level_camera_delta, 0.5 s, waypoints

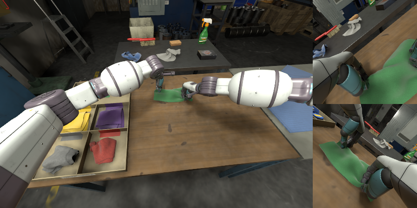R 199 588 541, -1 100 8, -27 -8 96, 0, tips 23 52 151, 31 71 153, 6 68 152. L 20 572 607, 1 99 -14, -8 -13 -99, 0, tips 23 -48 151, 29 -70 154, 6 -68 153. Base. Head -6 50. Camera 1409, 0 77 64, 100 0 0

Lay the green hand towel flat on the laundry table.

R499458510490499499500t502520491i499486494m500495498 L500501501500500500499t501478491i500517493m501506497 B500500500
